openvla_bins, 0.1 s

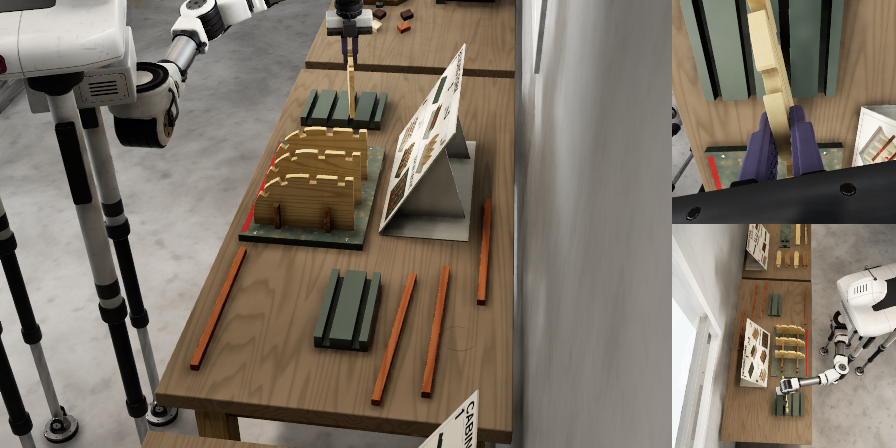R 36 -416 2192, 3 81 59, 100 -4 0, 12. Base. Camera 1125, -3 -81 -58

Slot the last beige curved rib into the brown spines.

126 131 121 128 116 119 0 128 128 128
